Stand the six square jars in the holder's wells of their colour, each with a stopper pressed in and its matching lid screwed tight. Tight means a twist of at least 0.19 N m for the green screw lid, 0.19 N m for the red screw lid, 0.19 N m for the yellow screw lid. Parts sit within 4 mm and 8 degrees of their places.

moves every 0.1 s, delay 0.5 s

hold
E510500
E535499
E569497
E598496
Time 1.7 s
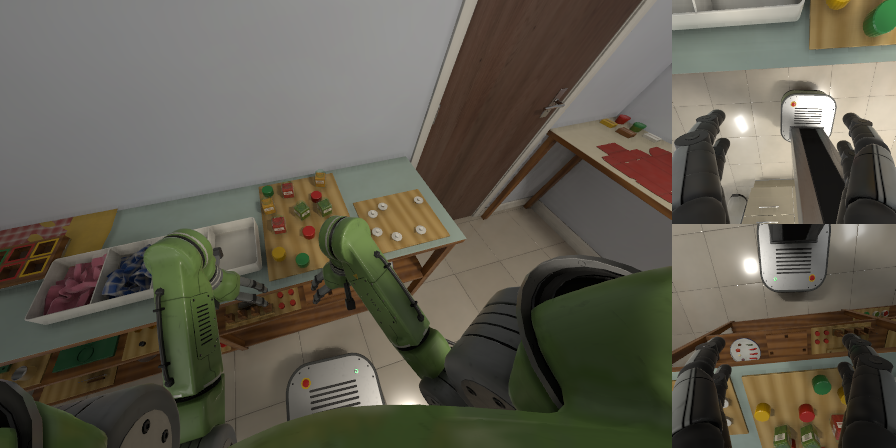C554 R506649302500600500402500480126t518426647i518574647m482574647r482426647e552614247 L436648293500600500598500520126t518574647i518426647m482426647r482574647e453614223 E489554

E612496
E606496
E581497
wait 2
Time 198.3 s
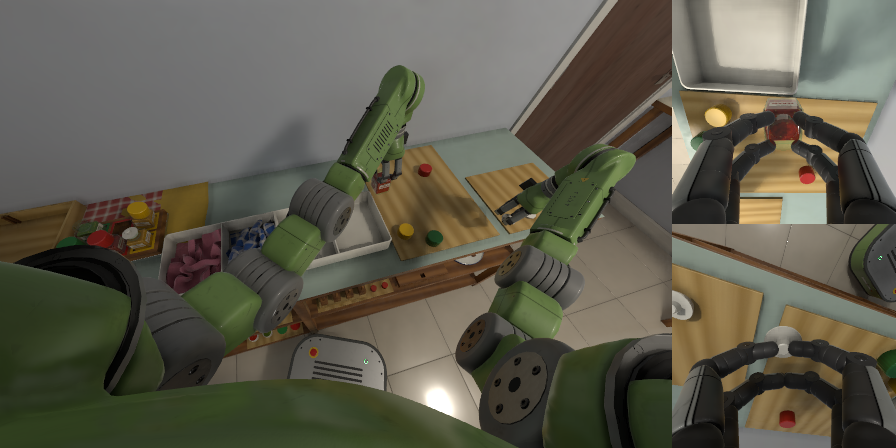C558 R635648351487598518418500443008t518488630i518512630m482506627r482494628e593602282 L531625376503600505465496593019t519517646i518482645m482483645r482517645e489588309 E509557

L434495505500487501500
L435495504499487501500
L435494502499487501500
L435495500500487500500
L435494498500487500500
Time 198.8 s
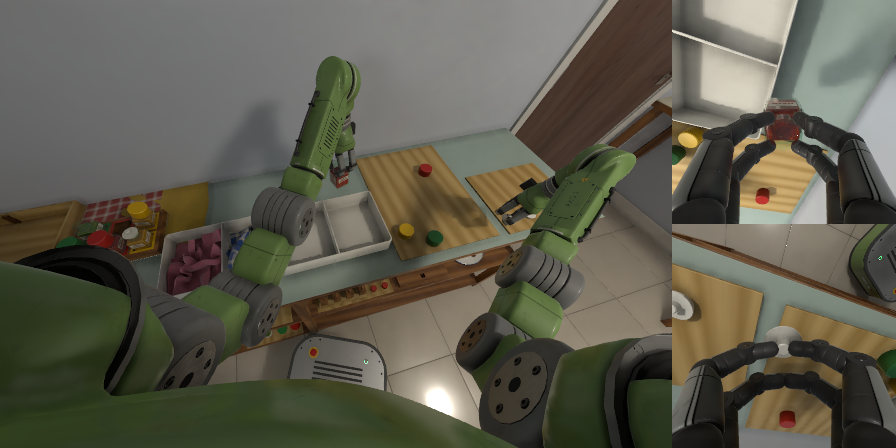C558 R635648351487597518418500443008t518488630i518512630m482506627r482494628e593602282 L497623380502600505443497582019t519517646i518482645m482483645r482517645e472590308 E509557

L436494496500487501500
L436494495500487501500
L436494493500487501500
L437494491500487501500
L438494488500487500500
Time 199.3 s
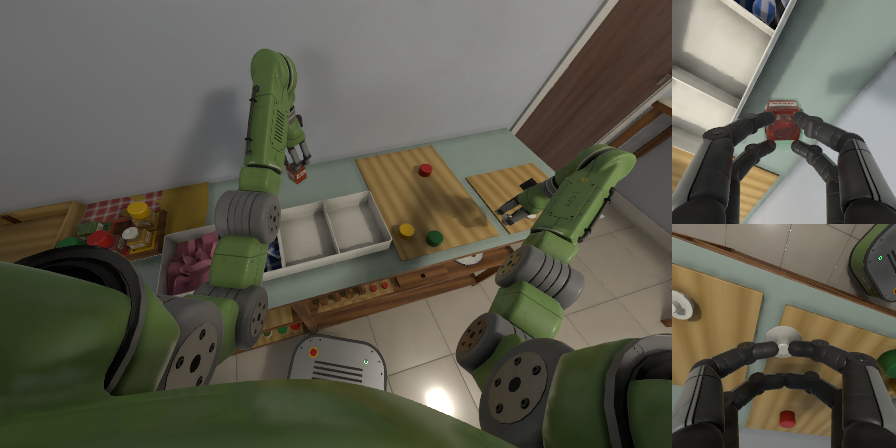C558 R636648351487597518418500443008t518488630i518512630m482506627r482494628e594602282 L462621382501600506425497566019t519517646i518482645m482483645r482517645e456588307 E509557

L438494486500487500500
L439494485500487501500
L439494484500487501500
L439494481500487501500t499489495i501516494m501514495r501486495
L440494480500487501500
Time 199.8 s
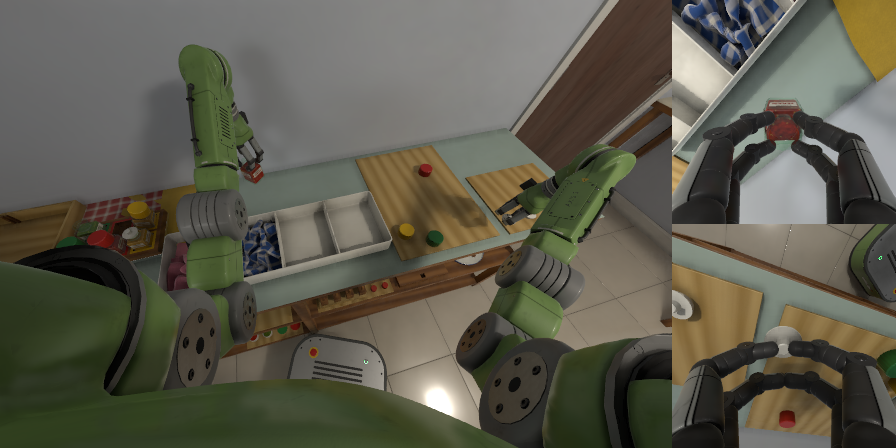C558 R636648351487598518418500443008t518488630i518512630m482506627r482494628e594602282 L428618378499600505411497546019t519517646i518482645m482483645r482517645e441586305 E509557

L441494478500487500500
L442494477500487500500i501516494m501514495r501487495
L442494476500487501500i501516494m501514495r501487495
L441494476500488502500i501516494m501514495r501487495
L442493476501488501500i501516494m501514495r501487495
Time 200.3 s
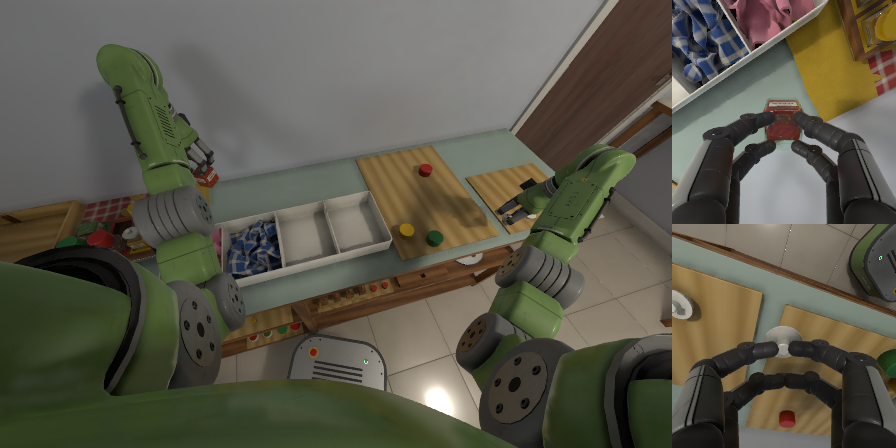C558 R636648351487598518418500443008t518488630i518512630m482506627r482494628e594602282 L394616370498600504403497522018t519517646i518482645m482483645r482517645e426583303 E509557

L442493476501487501500i501516494m501514495r501487495
L442494476500487501500i501516494m501514495r501487495
L443496476500487501500i501516494m502514495r502487495
L447508478501488501500i502516494m502514495r502487495
L454522481501490502500i502516494m502514495r502487495
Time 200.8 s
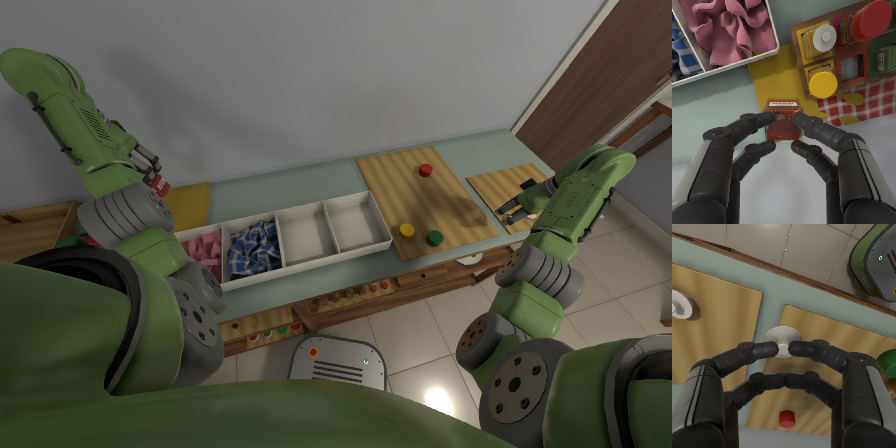C558 R636648351487598518418500443008t518488630i518512630m482506627r482494628e594602282 L362613358497600503400497499018t519516645i518482645m482483645r482517645e409579301 E509557

L472539488501494502500i502516494m502514495r502487495
L489548495i502516494m502514495r502487495
L499542499i502516494m502514495r502487495
L501527500i502516494m502514495r502487495
L502512500i502516494m502514495r502487495
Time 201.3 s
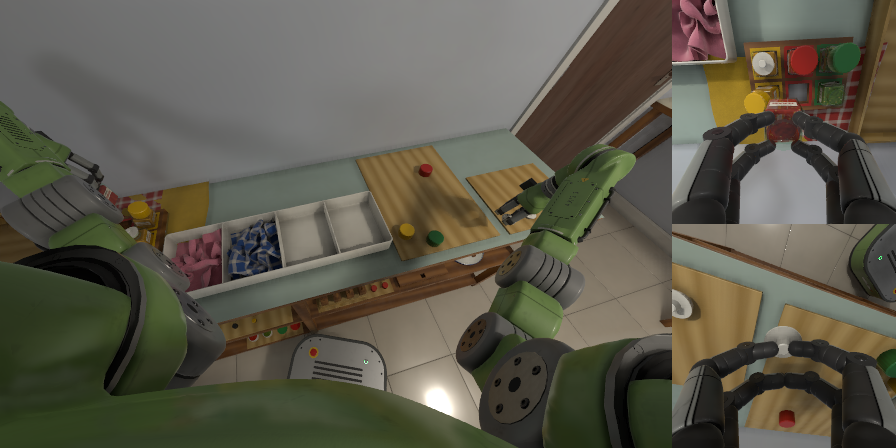C558 R636648351487598518418500443008t518488630i518512630m482506627r482494628e594602282 L332615346497600502403498475018t519516645i518482645m482483645r482517645e391575298 E509557

Li502516494m502514495r502487495
Li502516494m502514495r502487495
L501498499i502516494m502514495r502487495
Li502516494m502514495r502487495
L502500500i502516494m502514495r502487495
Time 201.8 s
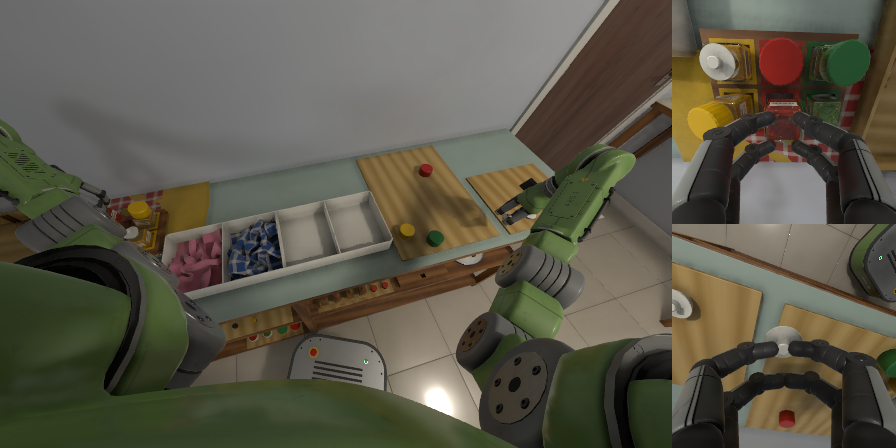C558 R636648351487598518418500443008t518488630i518512630m482506627r482494628e594602282 L326635344496600502404496472018t519516645i518482645m482483645r482517645e391586297 E509557

L503501501499500499500i502516494m502514495r502487495
L503503501499501499500i502516494m502514495r502487495
L502504500i502516494m502514495r502487495
L502510499i502516494m502514495r502487495
L501513499500500500500i502516494m502514495r502487495
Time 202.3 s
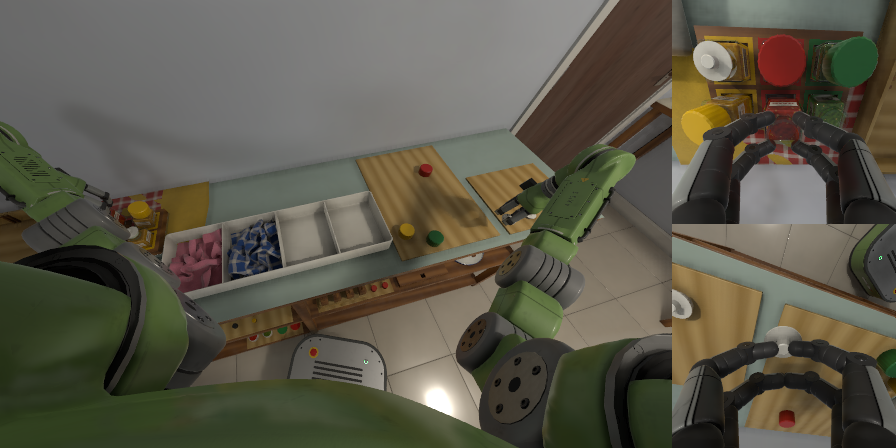C558 R636648351487598518418500443008t518488630i518512630m482506627r482494628e594602282 L326636344495600503404496472018t519516645i518482645m482483645r482517645e391587297 E509557

L501514499t498490496i502516494m502514495r502487495
L501511499500500500500t499492497i502513495m502511496r502490496
Lt500497499i501504499m501504499r501497499
Lt501500500i500499500m500499500r500501500
L501497498t500501500i500499500r500501500
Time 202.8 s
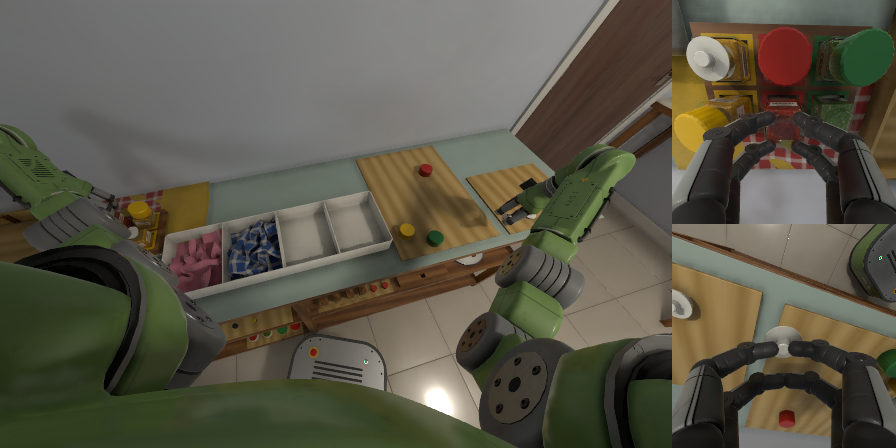C558 R636648351487598518418500443008t518488630i518512630m482506627r482494628e594602282 L327641345497600502404497473018t519516645i518482645m482483645r482517645e391587298 E509557

L501494499t500502500i500498500m500498500r500501500
L501486499t499502500i500498500m500498500r500502500
L502479499
L503477499t499508500i500493500m500493500r500508500
L507476500499500501500t500510500i500491500m500490500r500510500
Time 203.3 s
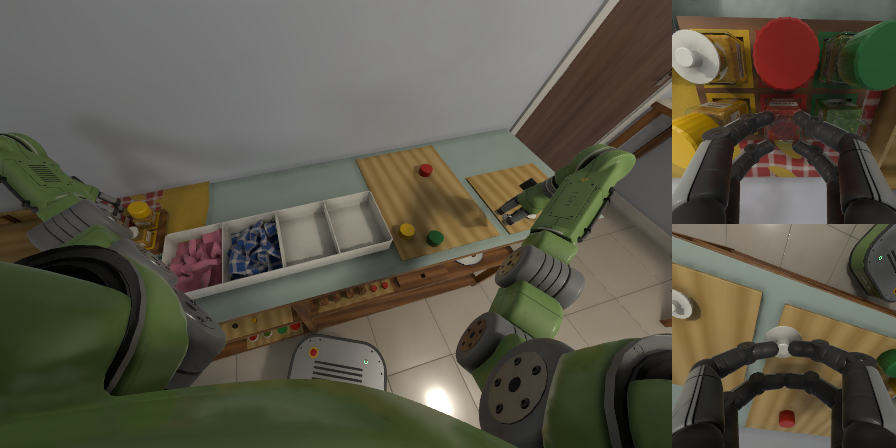C558 R636648351487598518418500443008t518488630i518512630m482506627r482494628e594602282 L327644345497600501404497473021t520518646i518481646m482481646r482518645e391588298 E509557

L522471505497500505500t500509501m500491501r500509501
L539469510496500509500
L552478514494500512500i500498501r500503501
L555490515493500513500t500501500
L543501512494500509500m500499500
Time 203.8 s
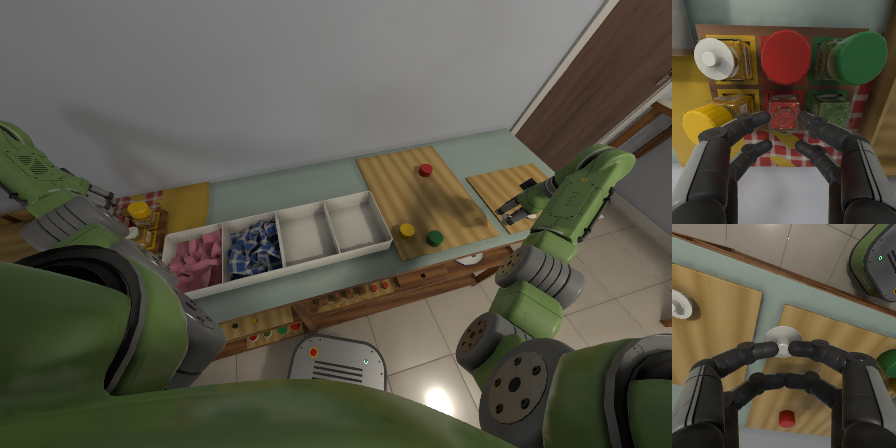C558 R636648351487598518418500443008t518488630i518512630m482506627r482494628e594602282 L328634345496600501404496473036t519526646i518474646m482475646r482525646e391585298 E509557

L525507506496499505500
L510507502
hold
hold
hold
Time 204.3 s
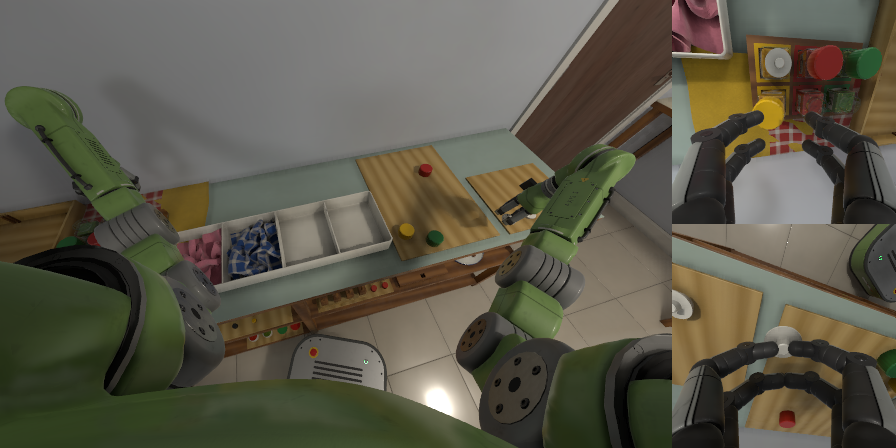C558 R635648351487598518418500443008t518488630i518512630m482506627r482494628e593602282 L350625352475597493407474474045t519531647i518469647m482470647r482530647e410597302 E509557

hold
hold
L502499498
L503499498
L503499499
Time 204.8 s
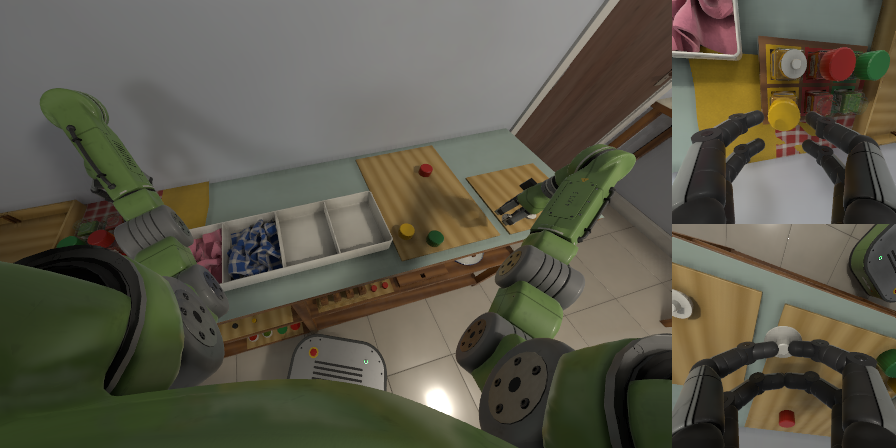C558 R636648351487598518418500443008t518488630i518512630m482506627r482494628e594602282 L353627353474596491407473474045t519531647i518470647m482469647r482531647e413598303 E509557

hold
hold
hold
L497504497502501499500
L495509496503501499500
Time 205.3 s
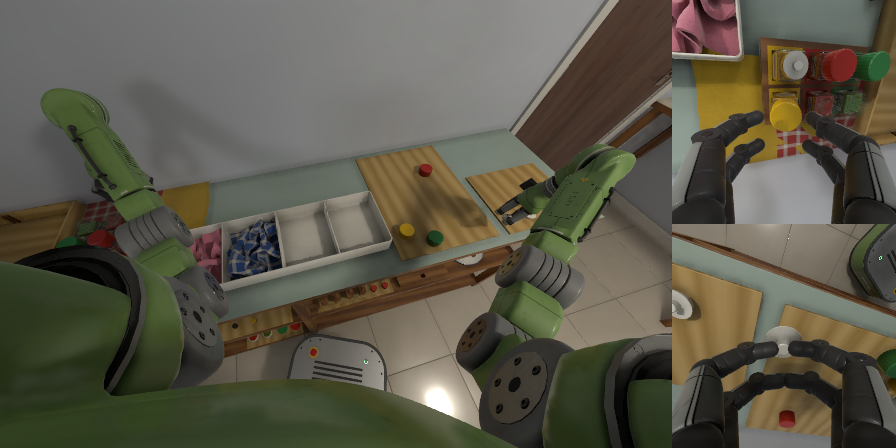C558 R636648351487598518418500443008t518488630i518512630m482506627r482494628e594602282 L354627353474596491407473474045t519531647i518470647m482469647r482531647e413598303 E509557

L493514495503500498500
L492517495503500498500
L493518496
L496516498t500497500i500503500m500503500r500497500
L498511499t500491500i500509500m500509500r500491500
L499506499t500488500i500513500m500512500r500488500
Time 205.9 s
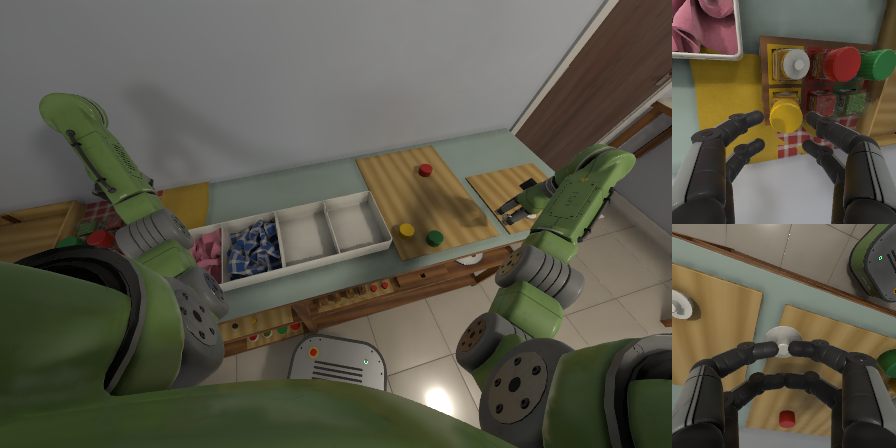C558 R636648351487598518418500443008t518488630i518512630m482506627r482494628e594602282 L352630352475597494407474474045t519531647i518470647m482469647r482531647e412601301 E509557

L499503498501500500500t500489500i500512500m500512500r500488500
Lt500496498i500507497m500505498r500495498
Lt500492496i500515494m500513495r500488495
L500501499t500487494i500521491m500519492r500482492
L500498499m500517493
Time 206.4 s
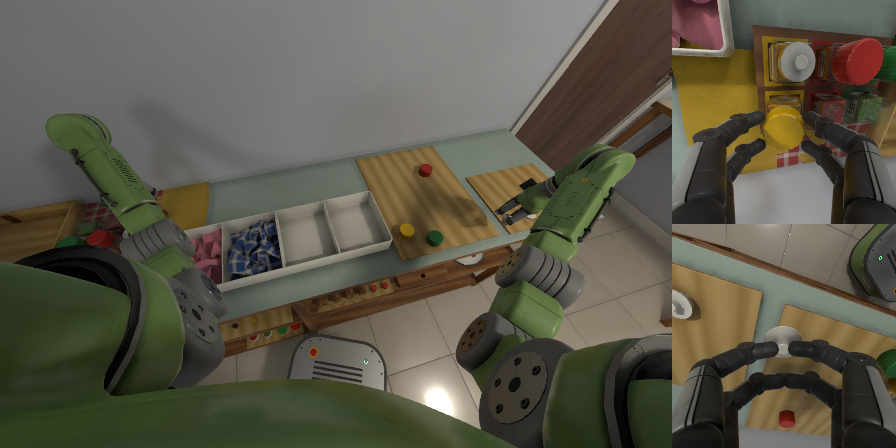C558 R636648351487598518418500443008t518488630i518512630m482506627r482494628e594602282 L350639351477597496406477474035t519525647i518474647m482474647r482526647e411606300 E509557

L500495499r500483494
L500489498t499492498i500513496m500510497r500490497
L500483498t499491497i500515495m500512496r500487496
L501481499t499489496i500517494m500514495r500485495
L500480499500500499500t500487495i500519493m500516494r500483494
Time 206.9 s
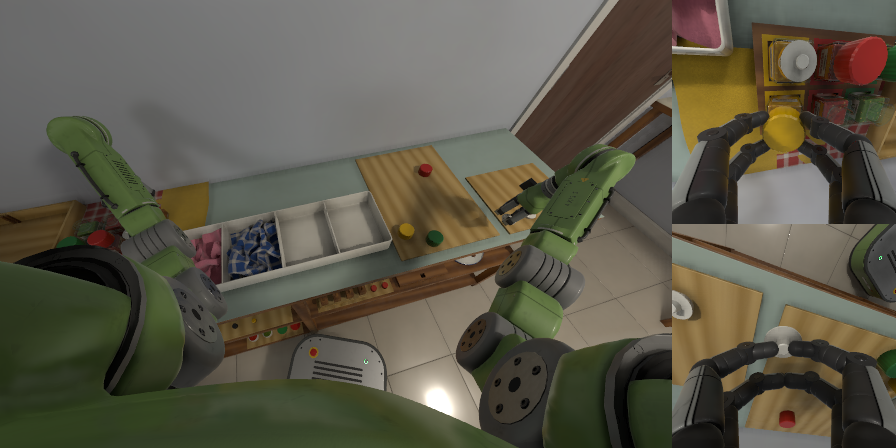C558 R636648351487598518418500443008t518488630i518512630m482506627r482494628e594602282 L349639351477597496406477474031t519524646i518476646m482478646r482523646e411606299 E509557

L495485498501500493500
L489491496502500487500t500487496
L488499496503501485500
L489504496503501486500
L494504497502500492500
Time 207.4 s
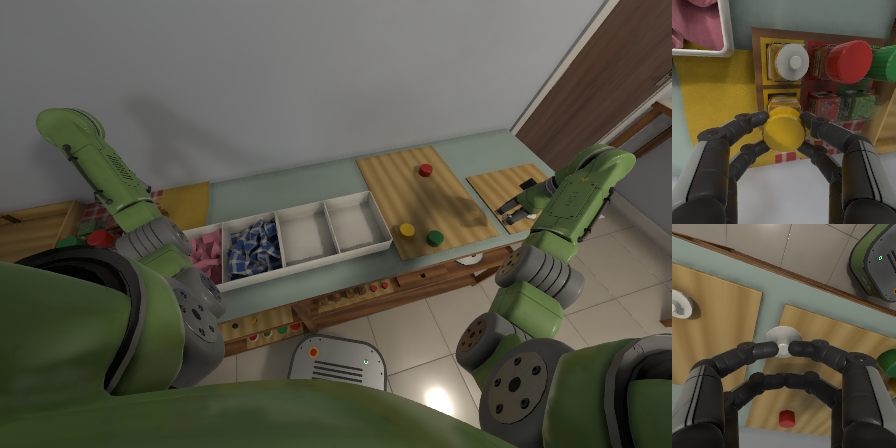C558 R636648351487598518418500443008t518488630i518512630m482506627r482494628e594602282 L349633351477597496406477474032t519524646i518476646m482478646r482523646e410601300 E509557

hold
hold
hold
hold
hold
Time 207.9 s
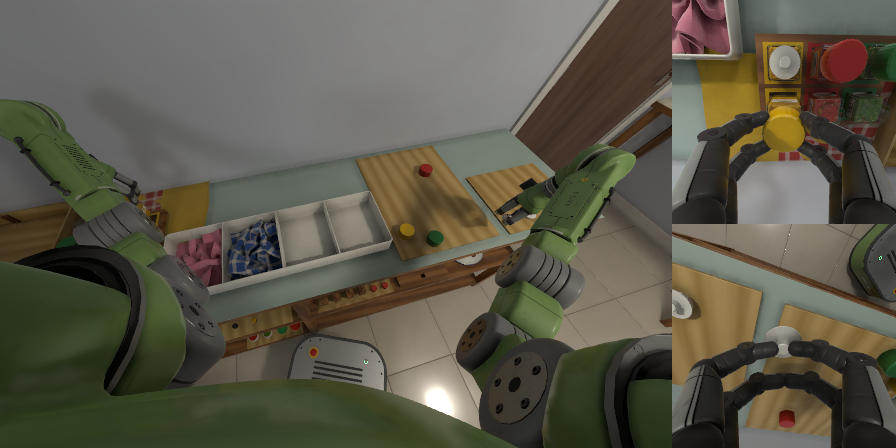C558 R636647351487598518418500443008t518488630i518512630m482506627r482494628e595602282 L345632350500600500403500474031t519524646i518476646m482478646r482523646e400591300 E509557

L500498498
hold
hold
L501497498
hold
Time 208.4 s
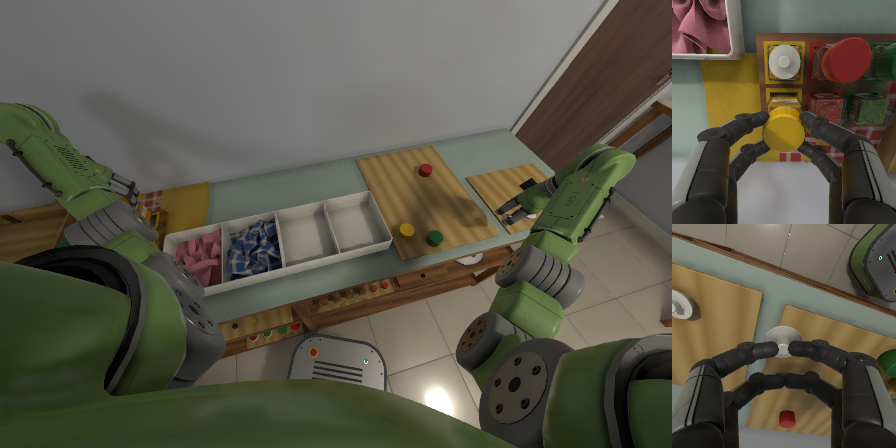C558 R636648351487598518418500443008t518488630i518512630m482506627r482494628e594602282 L345632350500600500404500474031t519524646i518476646m482478646r482523646e399592300 E509557

hold
hold
L502500499
L503502500
L502503500500499500500
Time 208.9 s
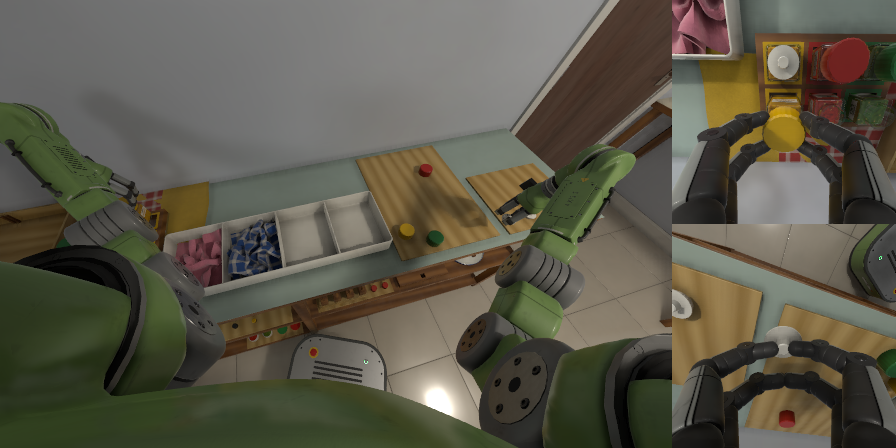C558 R636648351487598518418500443008t518488630i518512630m482506627r482494628e594602282 L344632350500600500404500474031t519524646i518476646m482478646r482523646e399591300 E509557

L502504500
L501509499
L501515498
L501514498
L501511499t499490497i500514496m500512497r500487496
L501505499t500497499i500505499m500504499r500495499
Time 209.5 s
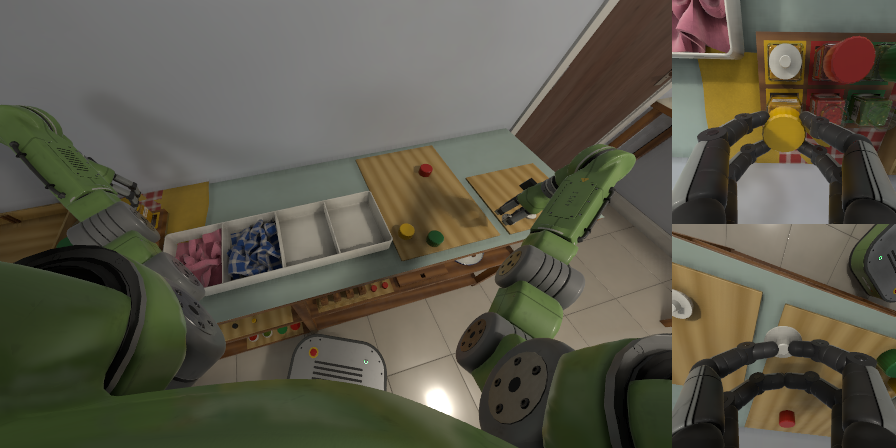C558 R636648351487598518418500443008t518488630i518512630m482506627r482494628e594602282 L345634350500600500404500473031t519524646i518476646m482478646r482523646e400593300 E509557

L501499499t500501500i500499500m500499500r500501500
L502495499t500501500i500499500m500499500r500501500
L501491499t500502500i500498500m500499500r500502500
L501483498t500502500i500498500m500498500r500502500
L502477498
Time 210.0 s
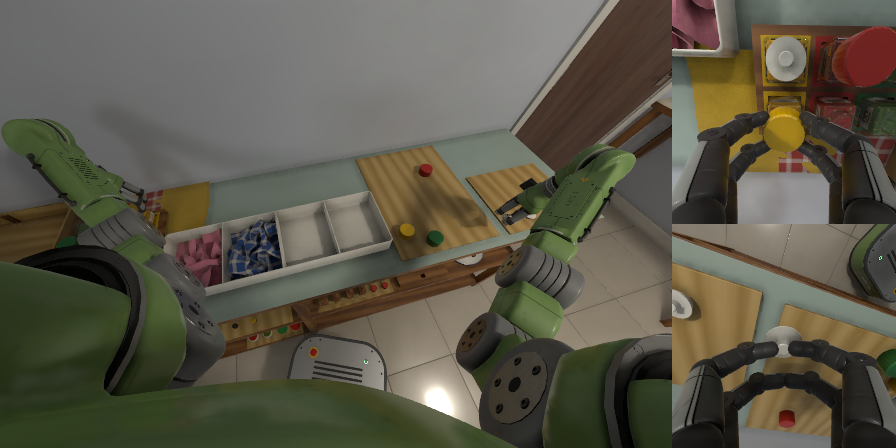C558 R636648351487598518418500443008t518488630i518512630m482506627r482494628e594602282 L345641350500600500404500473032t519524646i518476646m482477646r482523646e400597300 E509557

L510484500t500504500i500495500m500494500r500506500
L520495504t500504500m500494500
L536501508
L550501511m500497500
L559502512t499501500r500501500
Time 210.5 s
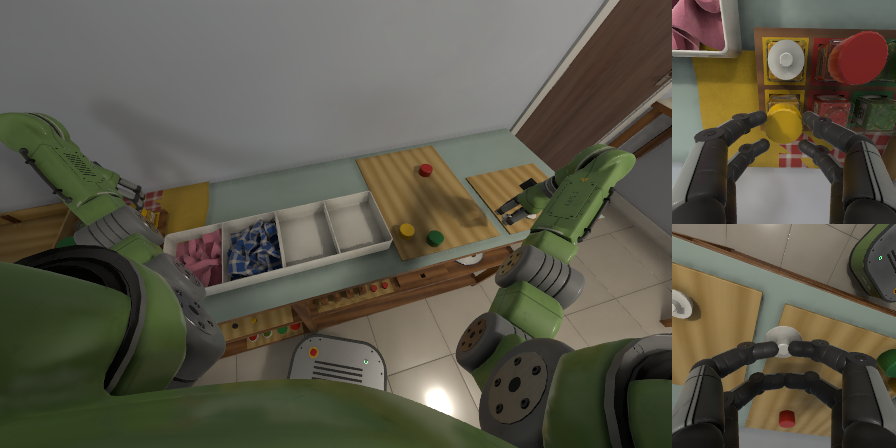C558 R636648351487598518418500443008t518488630i518512630m482506627r482494628e594602282 L345634350500600500404500473038t519527646i518473647m482475646r482526647e400594300 E509557

L562502511
L562502510
L562502510
L561502510
L562502510
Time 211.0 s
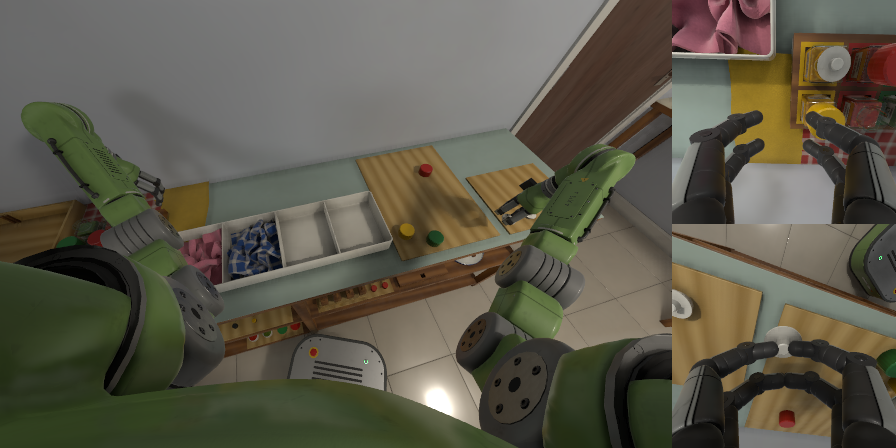C558 R636648351487598518418500443008t518488630i518512630m482506627r482494628e594602282 L366634355499600501404499473047t519531646i518468647m482469646r482531647e413599300 E509557

L562502509
L562503508
L562503507
L562502506
L561502504
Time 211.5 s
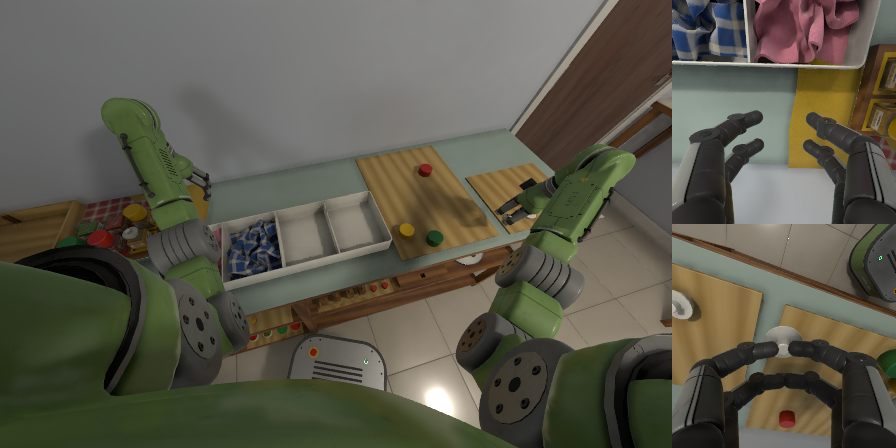C558 R636648351487598518418500443008t518488630i518512630m482506627r482494628e594602282 L399635361499600501404499473047t518532646i518468647m482468646r482532647e431601297 E509557

L562503503
L562503502
L561502501
L560502499
L560502497
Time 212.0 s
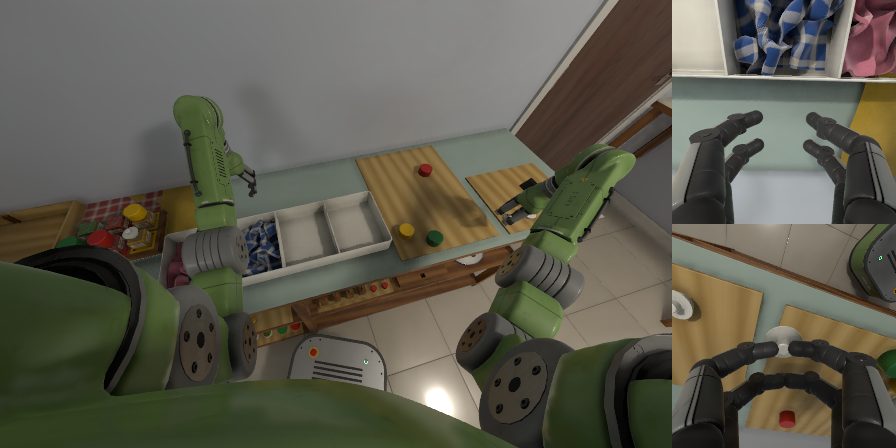C558 R636648351487598518418500443008t518488630i518512630m482506627r482494628e594602282 L433636365499600500404499473047t518532646i518468647m482468646r482532647e446602295 E509557

L561501495
L561501493
L560502491
L559502489
L559502487
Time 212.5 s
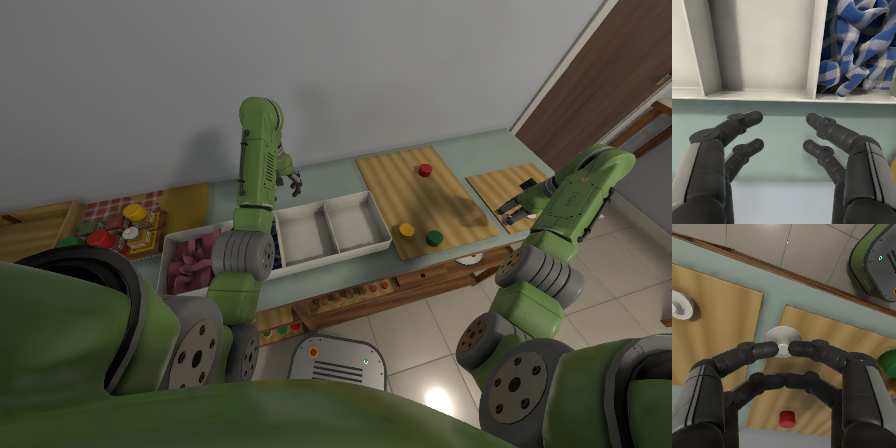C558 R636648351487598518418500443008t518488630i518512630m482506627r482494628e594602282 L466638366499600500404499473047t518532646i518468647m482468646r482532647e459603294 E509557

L559502484
L558501482
L557501481
L557501481
L558501481
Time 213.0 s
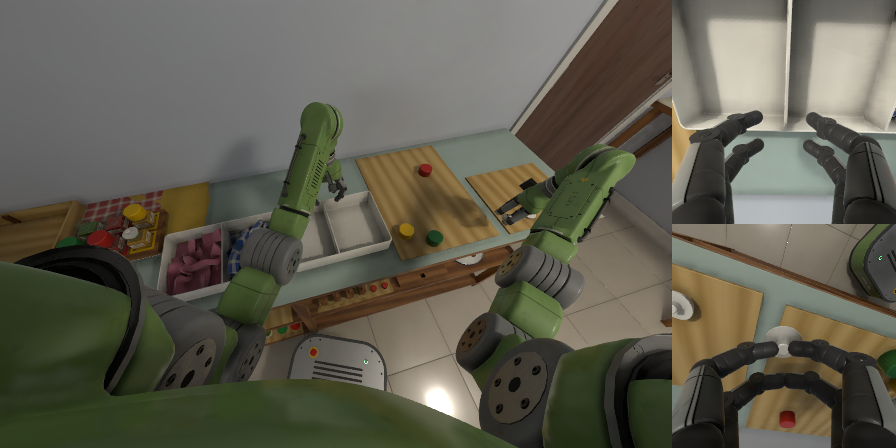C558 R635648351487598518418500443008t518488630i518512630m482506627r482494628e593602282 L500639361499600500404499473047t518532646i518468647m482468646r482532647e473604294 E509557

L557501481
L557503481
L554508482
L548513484
L531516489
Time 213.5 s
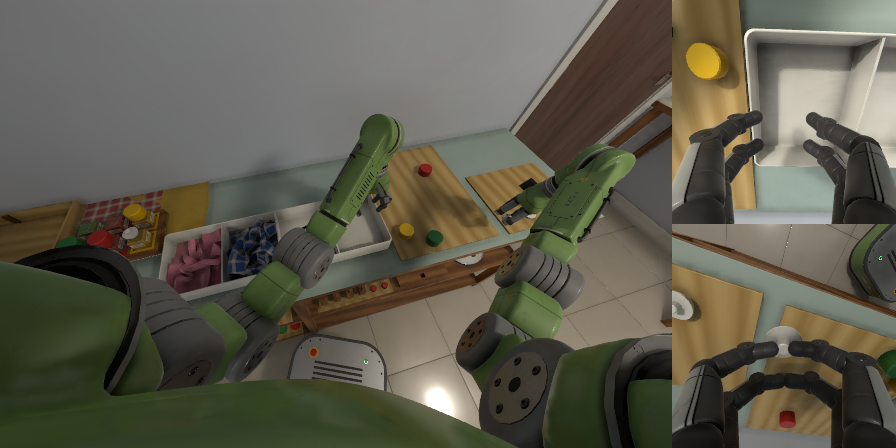C558 R635648351487598518418500443008t518488630i518512630m482506627r482494628e593602282 L532641352499600500404499473047t518532646i518468647m482468646r482532647e489605294 E509557

L514516494
L502510498
L498502500
hold
hold
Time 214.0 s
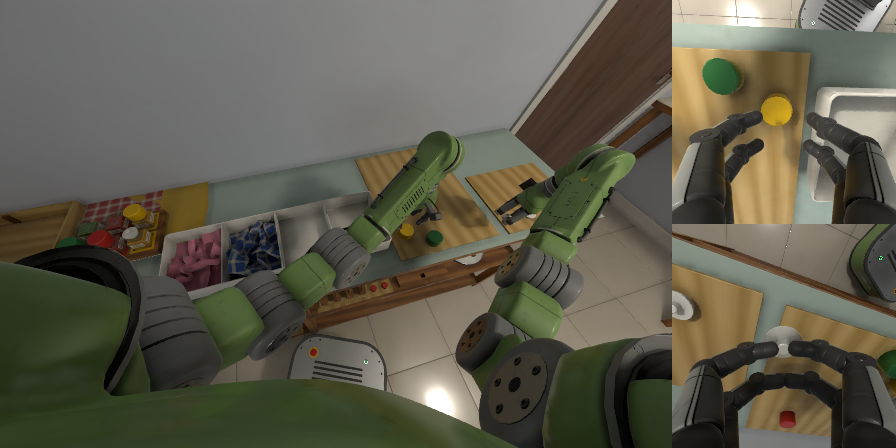C558 R635648351487598518418500443008t518488630i518512630m482506627r482494628e593602282 L559646343499600500404498473047t518532646i518468647m482468646r482532647e504607294 E509557

hold
hold
Le495481497
L497499500
Le495481497
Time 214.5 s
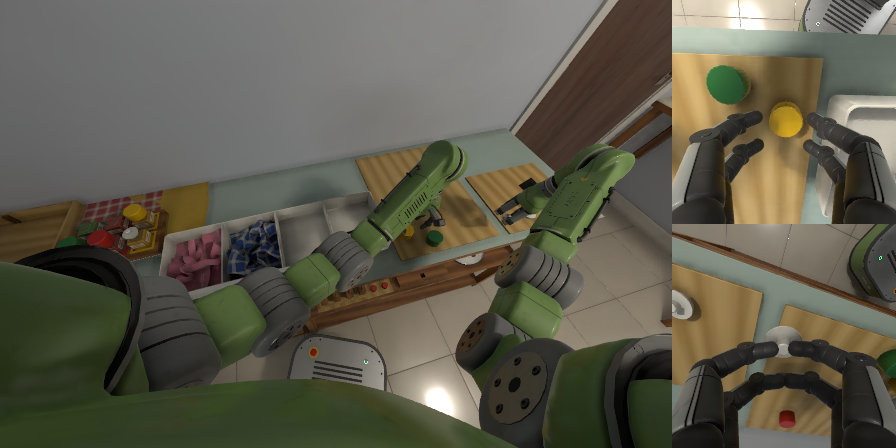C558 R635648351487598518418500443008t518488630i518512630m482506627r482494628e593602282 L560649343500600500404500473047t518532646i518468647m482468646r482532647e505609294 E509557

hold
hold
L497502499
L496505499
L497507499
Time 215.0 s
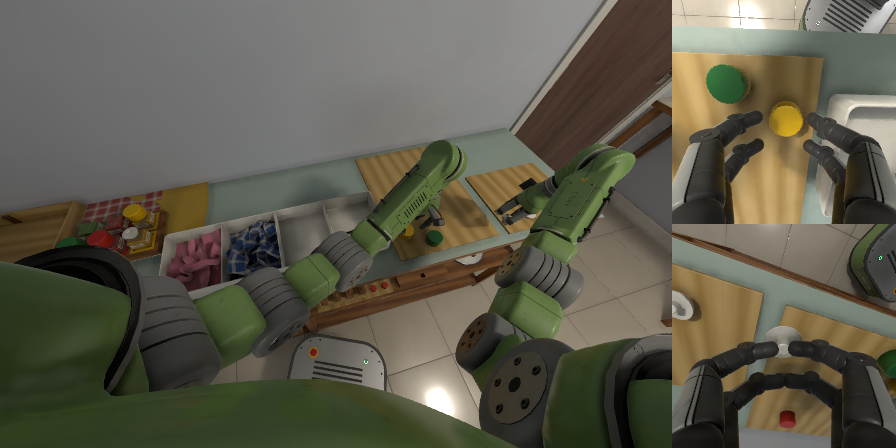C558 R635648351487598518418500443008t518488630i518512630m482506627r482494628e593602282 L560649343500600500404500473047t518532646i518468647m482468646r482532647e504609294 E509557

L497508499
L498512499
L499514499t500497500i500503500m500502500r500497500
L499511499t500492500i500508500m500508500r500492500
L498507499t500488500i500512500m500512500r500488500
L498503499t500488500i500512500m500512500r500488500
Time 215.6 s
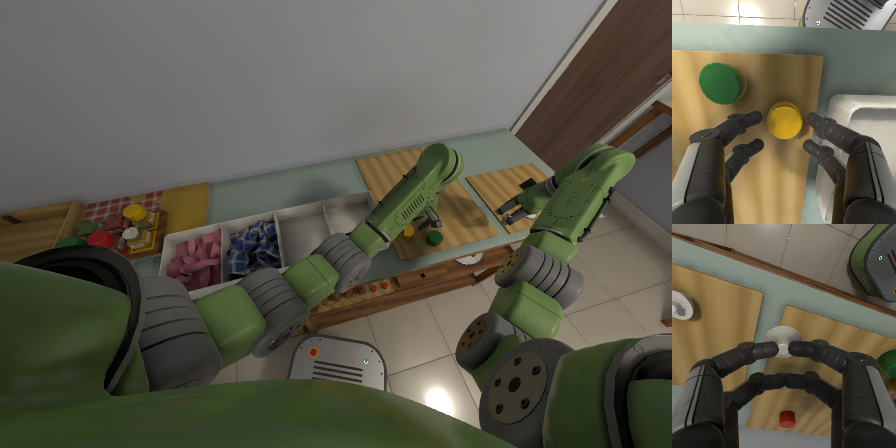C558 R635648351487598518418500443008t518488630i518512630m482506627r482494628e593602282 L559652344500600500404500473047t518532646i518468647m482468646r482532647e503611294 E509557

Lt500499499i500503499m500502499r500498499
Lt500494497i500510496m500509497r500492497
L499499499t500489495i500518493m500517494r500485494
L499491499t500486495i500519493m500519493r500482493
L497479499m500518494
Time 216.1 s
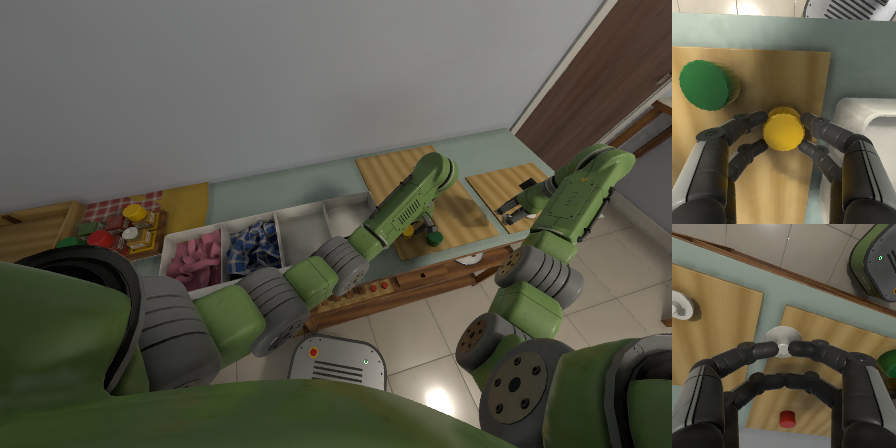C558 R635648351487598518418500443008t518488630i518512630m482506627r482494628e593602282 L559658344500600500404500473033t518524647i518475647m482475647r482524647e503613293 E509557

L491464502500497500500t500492498i500511497m500511497r500489497
L482455505500493500500t500491497i500513496m500512496r500488496
L465462511500487500500t500490497i500515495m500514496r500486496
L450477517500482500500t500488497i500517495m500516495r500484495
L442488520499479500500t499488496i500518494m500517494r500483494
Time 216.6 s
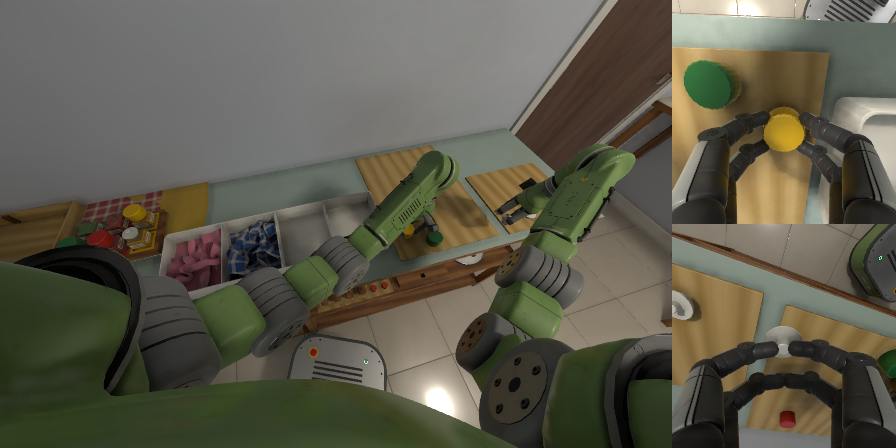C558 R635648351487598518418500443008t518488630i518512630m482506627r482494628e593602282 L559654343500600500404500473030t519523646i518477646m482477646r482522646e503612293 E509557

L439494521499477501500
L439496521499477501500
L440496521499477501500
L440496521500477501500
L440497520500477501500
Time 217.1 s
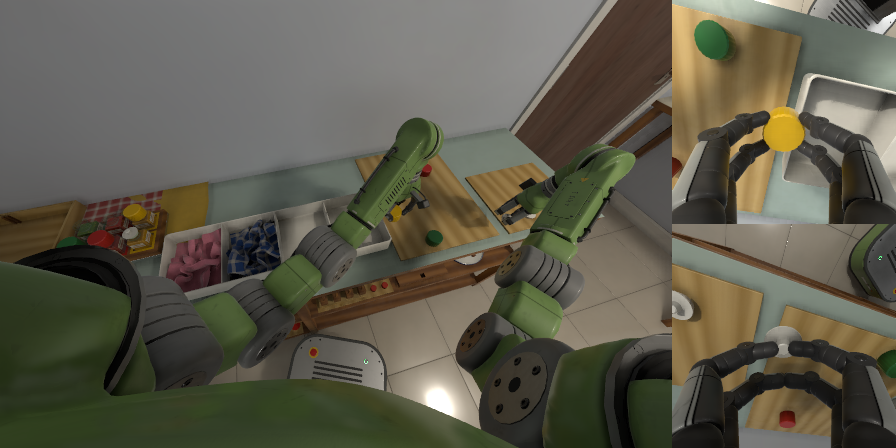C558 R635648351487597518418500443008t518488630i518512630m482506627r482494628e593602282 L539638351501600501414501449030t519523646i518477646m482477646r482523646e492604295 E509557

L439497519500478501500
L439496518500478501500
L439496516500477500500t500492498i500511496m500511497r500489497
L439496513500476500500t500491497i501514495m501513496r501487496
L438496509500476501500t500489497i501516495m501515496r501485495
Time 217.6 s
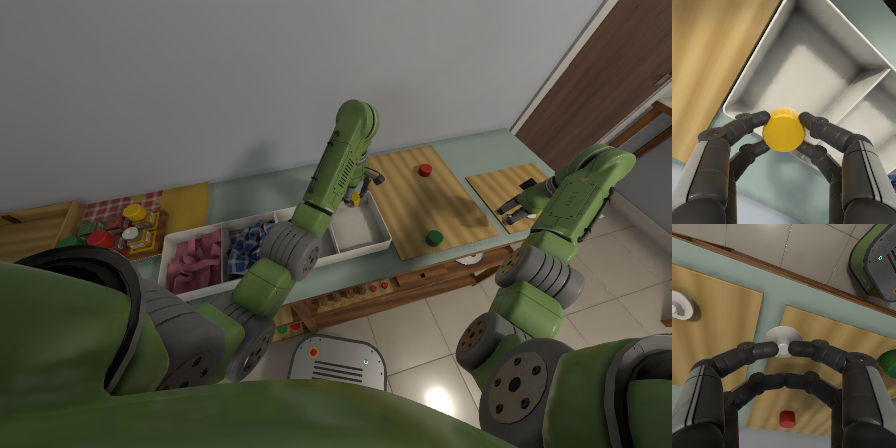C558 R635648351487597518418500443008t518488630i518512630m482506627r482494628e593602282 L507636363501600500443501418030t519523646i518477646m482477646r482522646e476602297 E509557

L437496506500476501500t499491497i501514496m501513496r501487496
L438496502500476501500t499492498i501512497m501511497r501489497
L437496499500476501500t499491497i501514496m501513496r501487496
L437496496500476500500t500489497i501516495m501515496r501485495
L438496493500476500500t500492497i501512496m501511497r501489496
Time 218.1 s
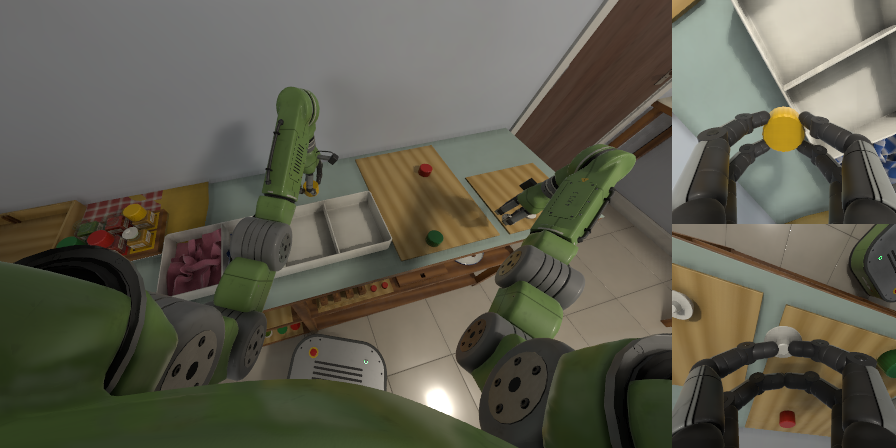C558 R635648351487597518418500443008t518488630i518512630m482506627r482494628e594602282 L474634371501600500484500401030t519523646i518477646m482477646r482523646e462600299 E509557

L439496489500476501500i501512496m501511497r501489496
L439496486500476501500i501512496m501511497r501489496
L440496483500477501500t499491497i501514495m501513496r501487496
L441496480500477501500t499489497i501516495m501515496r501485496
L442496476499477500500t499491497i501513496m501513496r501487496
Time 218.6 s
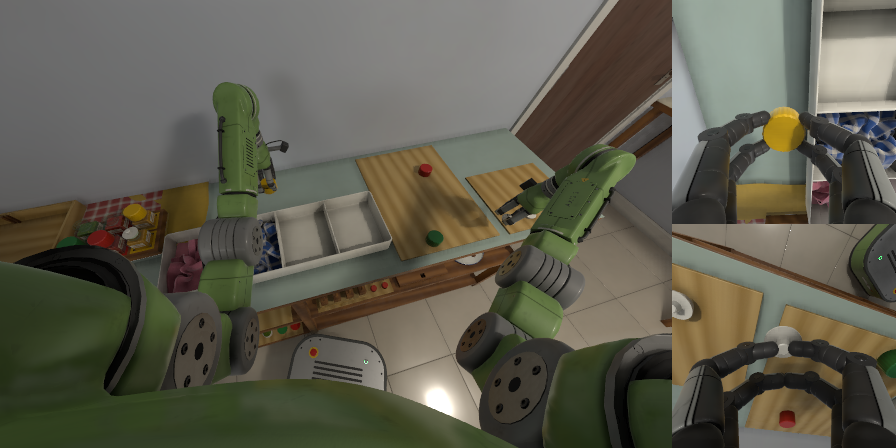C558 R636648351487597518418500443008t518488630i518512630m482506627r482494628e594602282 L441632370501600500529500404030t519523646i518477646m482477646r482523646e449598299 E509557

L443496474499477500500t500492498i501511497m501511497r501489497
L444496473500477501500t500491497i501513496m501513496r501487496
L445496472500478501500t500489497i501515495m501515496r501485495
L445496472500478501500t499488496i501518494m501517495r501483494
L444496471500478501500t499490497i501515495m501513496r501486495
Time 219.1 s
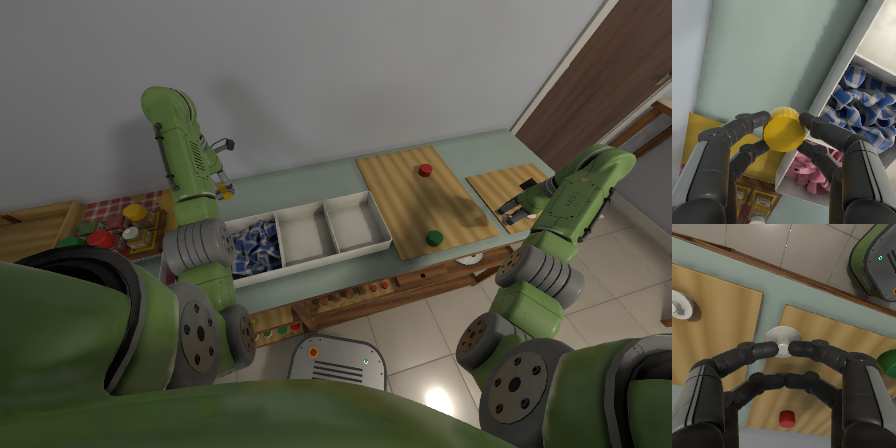C558 R636648351487598518418500443008t518488630i518512630m482506627r482494628e594602282 L408631361501600500568499426030t519523646i518477646m482477646r482523646e436596294 E509557

L445496471500478501500t499492497i501512496m501511496r501488496
L445496472500478501500t499490497i501514495m501513496r501486496
L446498473500479501500t499489497i501517495m501516495r501484495
L451500474500480501500t500488496i501518494m501517494r501483494
L465505481500486501500i501517494m501517494r501483494
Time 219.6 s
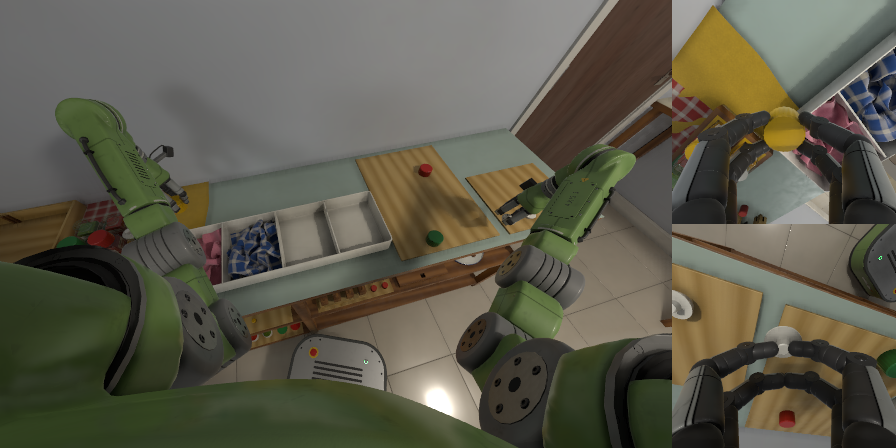C558 R636648351487598518418500443008t518488630i518512630m482506627r482494628e594602282 L378629346501600500592499461030t519523646i518477646m482477646r482523646e422594290 E509557

L480508489500492501500i501517494m501517494r501483494
L493506495t499488496i501517494m501516495r501483494
L499501498500499501500t499490497i501514495m501513496r501486496
Lt499493498i501511496m501510497r501489497
Li502511496m502510497r502489497
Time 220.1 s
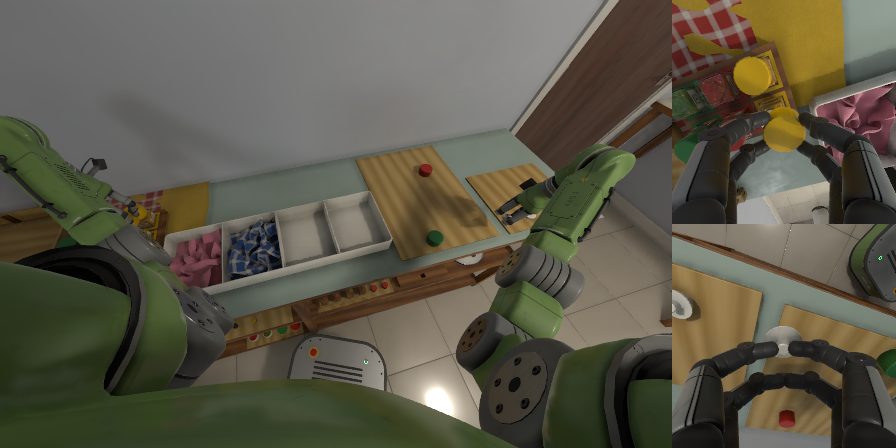C558 R636648351487598518418500443008t518488630i518512630m482506627r482494628e594602282 L352629333501600500600499497029t519523646i518477646m482477645r482523646e408594288 E509557

Li502511497m502510498r502489497
Li502512497m502511497r502489497
L502500499i502512497m502511497r502489497
Li502512497m502511497r502489497
Li502512497m502511497r502489497
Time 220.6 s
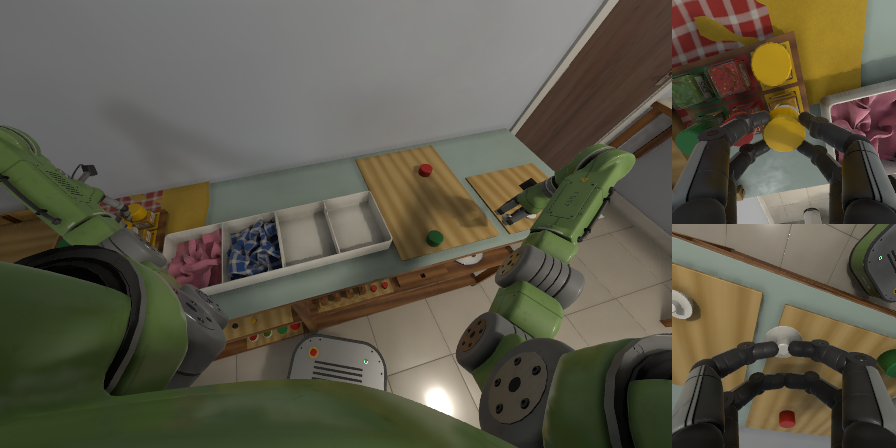C558 R636648351487598518418500443008t518488630i518512630m482506627r482494628e594602282 L349631332500600500600500500030t519523646i518477646m482477646r482523646e406596288 E509557

L501499499i502512496m502511497r502489497
Li502512496m502511497r502489497
Li502512496m502511497r502489497
L501502499i502512497m502511497r502489497
L501507499i502512497m502511497r502489497
L501511499i502512497m502511497r502489497
L501513499i502512496m502511497r502489497e501509499
